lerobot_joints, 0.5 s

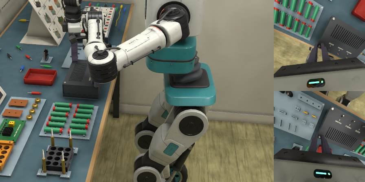R joints 85 22 -89 98 85 -90 66, 434 -49 81, 0 0 -100, -19 98 0, 16. L joints 76 45 -81 131 82 -95 -65, 325 151 80, 0 0 -100, 51 -86 0, 16. Torso joints 343. Base. Camera 178 1660 984, -1 -85 -53, -100 -1 4
{"right_j1.pos": 85.2, "right_j2.pos": 21.6, "right_j3.pos": -89.2, "right_j4.pos": 98.3, "right_j5.pos": 85.3, "right_j6.pos": -89.7, "right_j7.pos": 65.5, "right_grip.pos": 13, "left_j1.pos": 76.1, "left_j2.pos": 45.2, "left_j3.pos": -81.5, "left_j4.pos": 130.6, "left_j5.pos": 81.8, "left_j6.pos": -95.1, "left_j7.pos": -65.2, "left_grip.pos": 13, "t1.pos": 342.7, "forward.pos": 0.0, "left.pos": 0.0, "turn_left.pos": 0.0}

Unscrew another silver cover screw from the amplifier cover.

{"right_j1.pos": 83.3, "right_j2.pos": 21.3, "right_j3.pos": -87.0, "right_j4.pos": 97.9, "right_j5.pos": 83.9, "right_j6.pos": -91.6, "right_j7.pos": 129.9, "right_grip.pos": 13, "left_j1.pos": 78.7, "left_j2.pos": 45.1, "left_j3.pos": -84.3, "left_j4.pos": 130.5, "left_j5.pos": 82.5, "left_j6.pos": -93.5, "left_j7.pos": -129.8, "left_grip.pos": 13, "t1.pos": 343.7, "forward.pos": 0.0, "left.pos": 0.0, "turn_left.pos": 0.0}
